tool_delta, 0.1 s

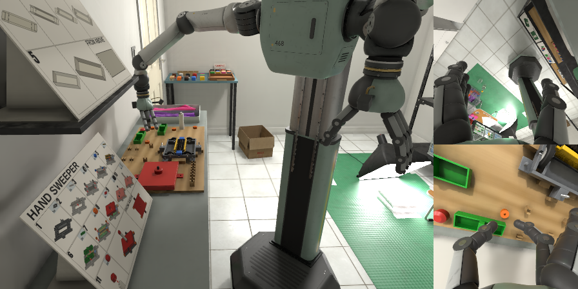R -347 502 1334, 6 99 -12, 44 -13 -89, 28, tips 0 -24 145, 23 102 129, 0 22 147, -23 101 131. L 295 242 516, 0 100 0, -72 0 69, 126, tips 0 76 145, 23 -74 147, 0 -74 147, -23 -74 147. Base. Camera 1400, 0 41 91, 100 0 0

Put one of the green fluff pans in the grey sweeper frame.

R478457495501495533501t500500500i500500500m500500500r500502498 L500500500500500500500 B500500500
